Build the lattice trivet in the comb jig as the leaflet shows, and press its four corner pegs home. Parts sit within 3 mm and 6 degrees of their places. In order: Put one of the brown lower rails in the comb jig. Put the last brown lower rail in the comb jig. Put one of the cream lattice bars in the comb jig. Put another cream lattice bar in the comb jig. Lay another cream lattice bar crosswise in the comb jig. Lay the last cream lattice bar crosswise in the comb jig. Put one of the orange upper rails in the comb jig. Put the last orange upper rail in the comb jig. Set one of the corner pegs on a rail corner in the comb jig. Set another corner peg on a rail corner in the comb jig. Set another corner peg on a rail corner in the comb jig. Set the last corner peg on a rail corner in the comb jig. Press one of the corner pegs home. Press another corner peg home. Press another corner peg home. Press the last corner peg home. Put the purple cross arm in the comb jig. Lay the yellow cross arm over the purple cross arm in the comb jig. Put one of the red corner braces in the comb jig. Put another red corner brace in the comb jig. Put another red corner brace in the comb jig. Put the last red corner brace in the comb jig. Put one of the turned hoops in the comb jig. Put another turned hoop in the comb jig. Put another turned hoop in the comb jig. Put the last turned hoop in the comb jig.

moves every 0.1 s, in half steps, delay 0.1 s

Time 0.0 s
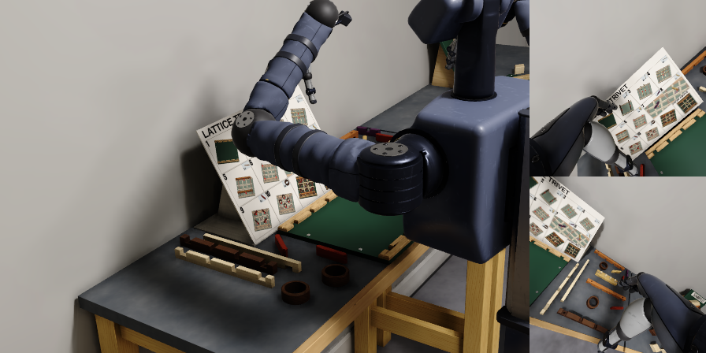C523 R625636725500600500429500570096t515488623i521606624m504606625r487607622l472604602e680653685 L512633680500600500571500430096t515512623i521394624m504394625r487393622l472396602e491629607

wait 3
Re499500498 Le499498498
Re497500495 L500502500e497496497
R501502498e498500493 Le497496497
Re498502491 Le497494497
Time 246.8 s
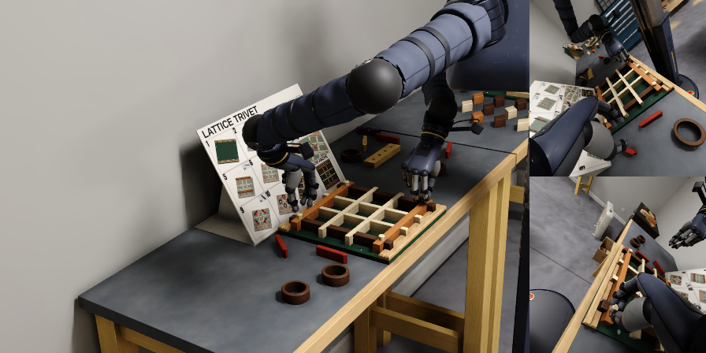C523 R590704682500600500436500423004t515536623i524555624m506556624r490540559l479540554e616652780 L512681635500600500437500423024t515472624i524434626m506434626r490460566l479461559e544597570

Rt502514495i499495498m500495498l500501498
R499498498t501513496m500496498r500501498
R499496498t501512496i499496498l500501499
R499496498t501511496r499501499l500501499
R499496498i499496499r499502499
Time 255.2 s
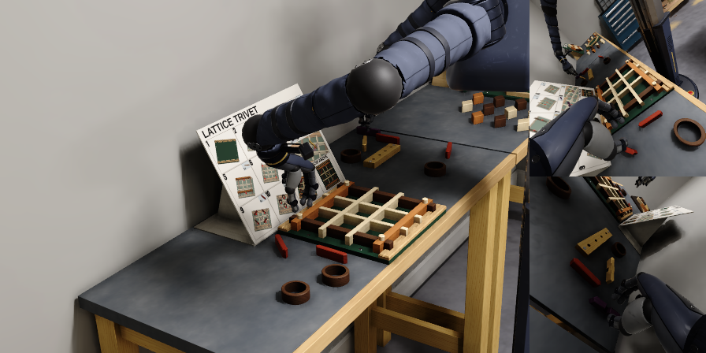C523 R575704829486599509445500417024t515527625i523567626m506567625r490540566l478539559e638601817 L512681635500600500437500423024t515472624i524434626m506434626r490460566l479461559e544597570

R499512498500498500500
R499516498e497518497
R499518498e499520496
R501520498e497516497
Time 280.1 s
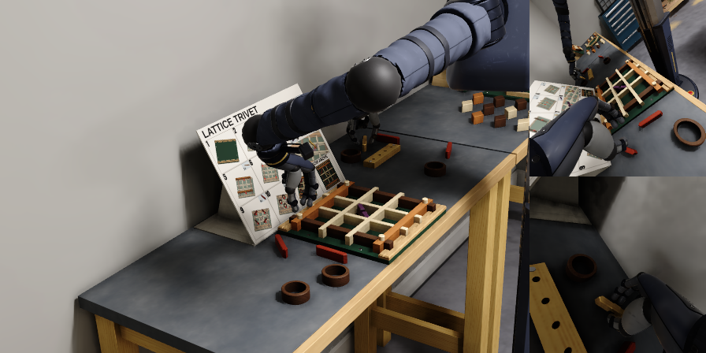C523 R568710803500600500401500515025t515527624i524567625m506567625r490541566l478539559e654613811 L512681635500600500437500423024t515472624i524434626m506434626r490460566l479461559e543597570

Rt500505500i500494500m500495500
Rt500504500i500494500m500495500
Rt500504500i500495500m500495500
Rt500504500
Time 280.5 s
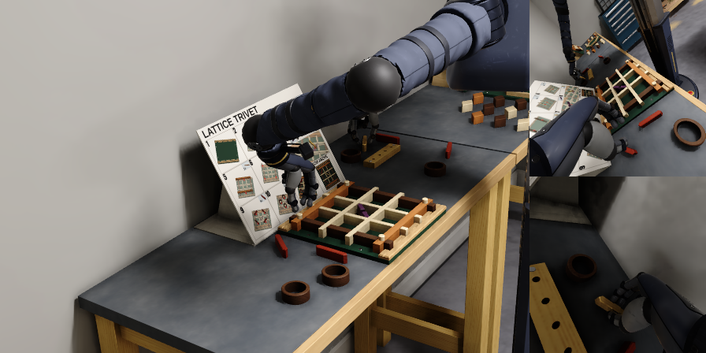C523 R568710803500600500401500515013t515532624i524560626m506561626r490541566l478539559e654613811 L512681635500600500437500423024t515472624i524434626m506434626r490460566l479461559e543597570

Rt500504499i499497499m500498499
Rt501513496i498493498m500494497r500500498l501501498
Rt502519492i498490496m499491495r500500497
Rt502516494i499492497m499493496l501501497
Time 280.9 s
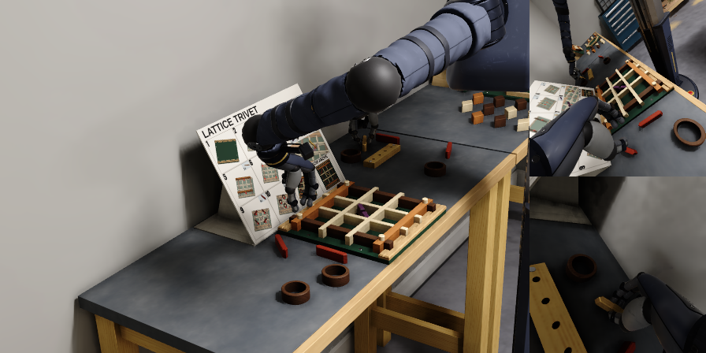C523 R568710803500600500401500515009t515534625i524558626m506558626r490541566l478539559e654613811 L512681635500600500437500423024t515472624i524434626m506434626r490460566l479461559e543597570

Ri499491497m499492497r500500497
Rm500492497r500500497l500500498
Rt502517495i498490497l500500498
R500498500t502516495i498491497r500500497l500500498
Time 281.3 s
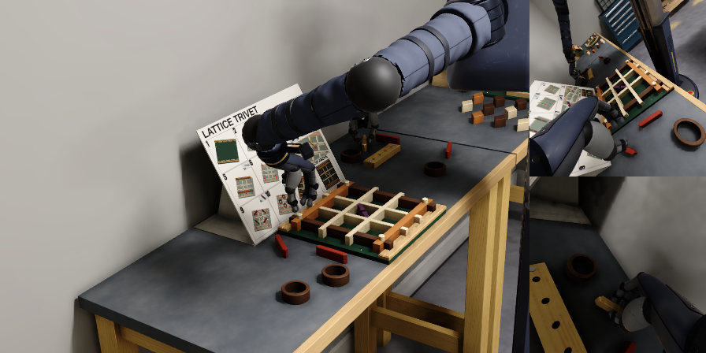C523 R568710803500600500401500515007t515535624i524557625m506558625r490541562l479540556e654613811 L512681635500600500437500423024t515472624i524434626m506434626r490460566l479461559e543597570

R500494500
R500488500t501513495i499493497m499493497r500501497l500501498
R502482499t501511497i499494498m499494498l500501498
R503474497t501510497i499495498m499495498r500501498l500501498
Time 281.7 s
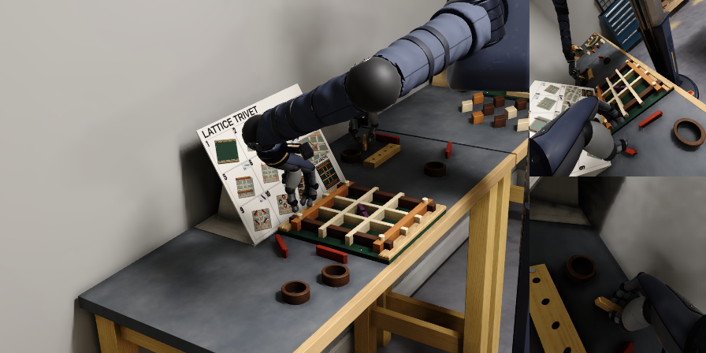C523 R568709803500600500401500515007t515535624i524557626m507557625r490541559l479540554e654612811 L512681635500600500437500423024t515472624i524434626m506434626r490460566l479461559e543597570

R502468492t501510497r500501498l500501498
R504460486t501509497m500496498
R505456481r499501499
R505458472498496499500r499501499
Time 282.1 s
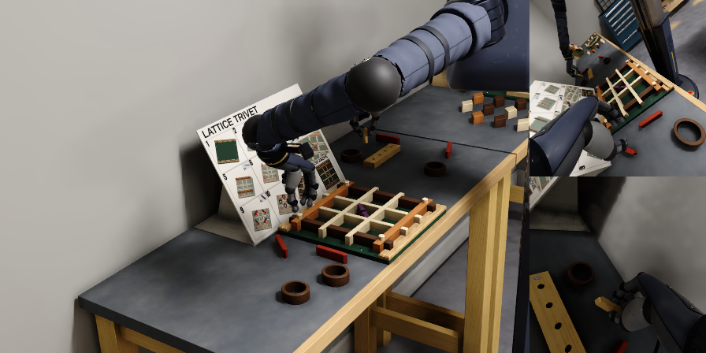C523 R568702802500600500401500515007t515534624i524557625m506557625r490542557l478542551e656606813 L512681635500600500437500423024t515472624i524434626m506434626r490460566l479461559e543597570

R504466464498490499500t501510497
R499478452500482500500t502512496m500495497
R492490438500476500500i499494498
R488496428498470499500
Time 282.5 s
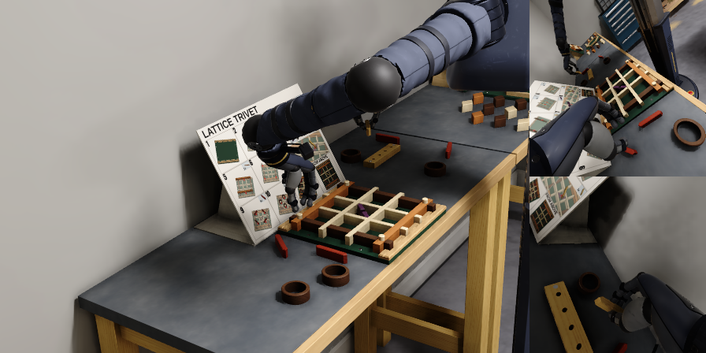C523 R569695794500600500400500507007t515534624i524557625m506557625r490543556l478542551e656601814 L512681635500600500437500423024t515472624i524434626m506434626r490460566l479461559e543597570

R487498426498468501500t501513496i499493498m499494498
R486496428499468502500t501514495m499493497
R489496427500468500500
R489496427500468500500t502514496i498493497
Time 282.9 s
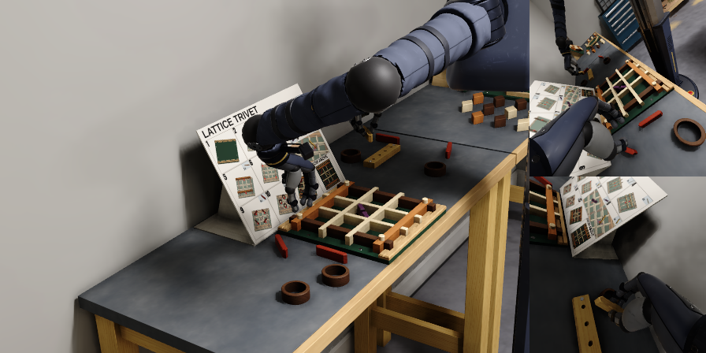C523 R566694777500600499401500484007t515535624i524557626m506558625r490543556l478542551e654607813 L512681635500600500437500423024t515472624i524434626m506434626r490460566l479461559e543597570

R489498427500468500500
R489498427498468501500t502512496
R489500427498468501500e466532495
R489500427500468500500m500494498
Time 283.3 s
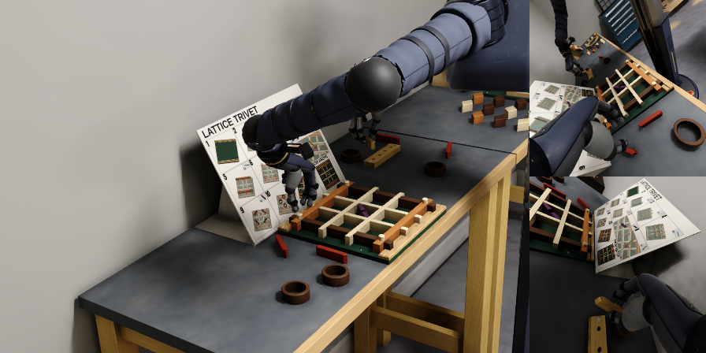C523 R564693761500600499409499460007t515535624i524557625m506557625r490543556l478542551e648615812 L512681635500600500437500423024t515472624i524434626m506434626r490460566l479461559e543597570

R487496426500468500500
R487496426500468500500
R489498427500468500500t501514496m499494497
R489498427498468499500
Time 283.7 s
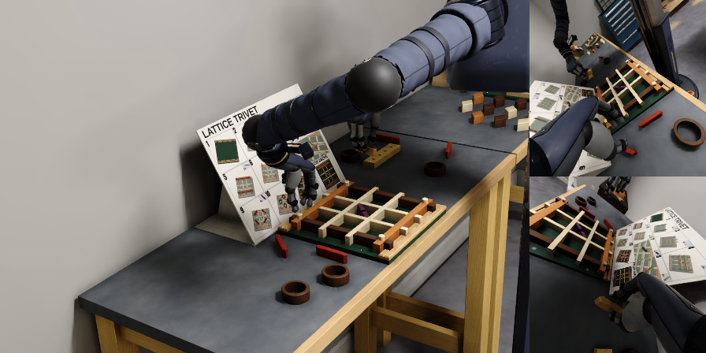C523 R561693744500600499421499438007t515535624i524557625m507557625r490543556l478542551e639624809 L512681635500600500437500423024t515472624i524434626m506434626r490460566l479461559e543597570

R488498428498468499500
R489496427500468500500t502512496
R489496427500468500500
R487498426499468502500t502511496i499494498
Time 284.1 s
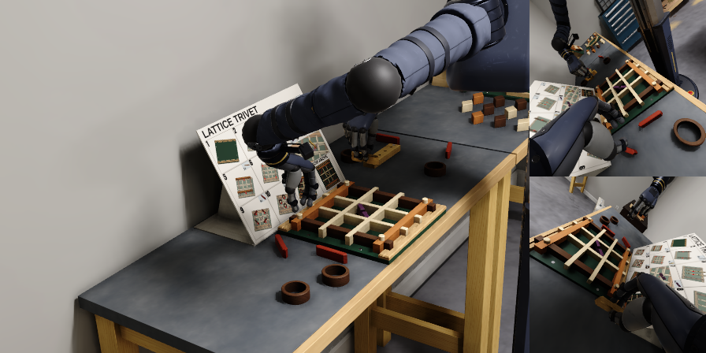C523 R559693730500600499437499422007t515535624i524557625m506557625r490543556l478542551e628632804 L512681635500600500437500423024t515472624i524434626m506434626r490460566l479461559e543597570

R487498426498468501500t501511497m500495498
R489498427498468499500t501512496
R488496428500470500500t501513496m500494498
R486496428500470500500
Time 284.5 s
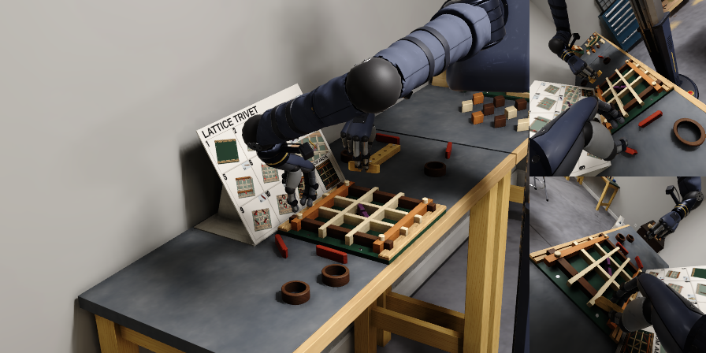C523 R556692711500600498461498408007t515534624i524557625m507557625r490543556l478542551e614638796 L512681635500600500437500423024t515472624i524434626m506434626r490460566l479461559e543597570

R488498428500468500500m499494497
R489498427499468502500t501512496
R487498426498468501500t501511497
R486498428500468500500m500495498
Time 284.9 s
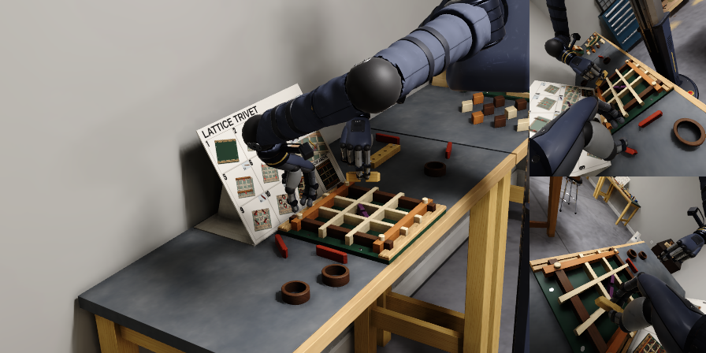C523 R554692695500600498484498401007t515535624i524557625m506557625r490543556l478542551e600642785 L512681635500600500437500423024t515472624i524434626m506434626r490460566l479461559e543597570

R488498430500470500500t501512496
R491504442500474500500
R493510457499482502500
R497516472498488501500
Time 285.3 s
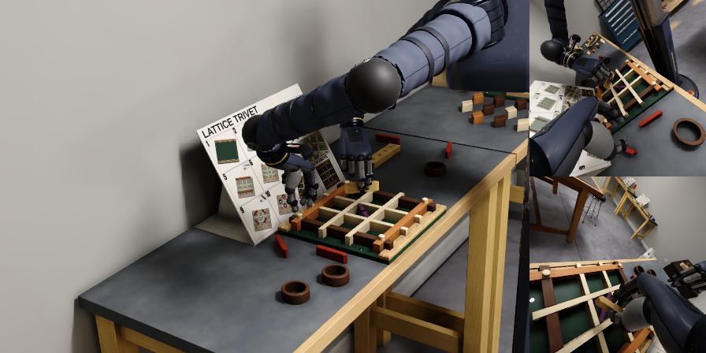C523 R551692681500600498505498400007t515535624i524557625m507557625r490543556l478542551e587643772 L512681635500600500437500423024t515472624i524434626m506434626r490460566l479461559e543597570

R499522487t501511497
R501526498
R500524500500500500500
R500518500
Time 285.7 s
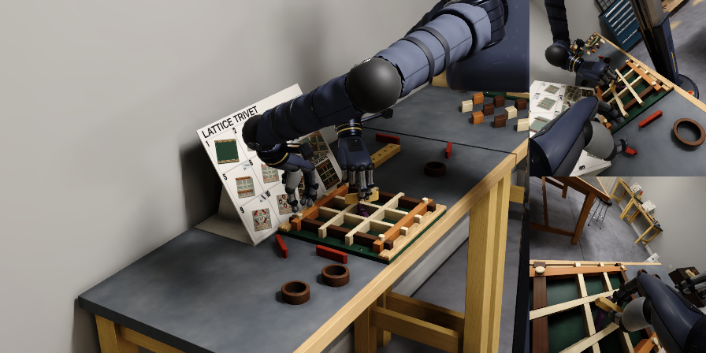C523 R551697676500600498513498401007t515535624i524557625m507557625r490543556l478542551e586645768 L512681635500600500437500423024t515472624i524434626m506434626r490460566l479461559e543597570

R500512500
R502506501t501510497i499495499
R502502501
hold
